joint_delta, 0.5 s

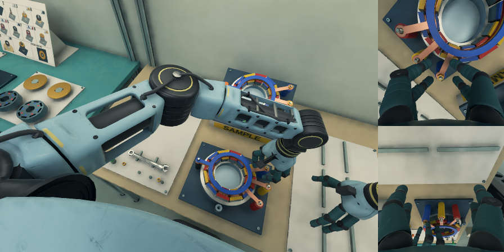R joints 81 86 -106 123 -93 60 36, 351 -290 987, 0 26 -97, -100 1 0, 112, tips 19 -66 132, 19 66 131, -19 66 131, -19 -66 131. L joints 79 -13 -103 64 88 -80 -51, 397 -126 981, -7 6 -100, 64 77 0, 28, tips 19 22 131, 19 -22 131, -19 -22 131, -19 31 132. Torso joints 843. Base. Camera 120 24 1530, 51 21 -83, 38 -93 0

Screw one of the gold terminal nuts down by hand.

R499499499499499499500500t500500500i500500500m500500500r500499500 L501500496500503502500497t500497499i500503499m500503499r500489498 B500500500
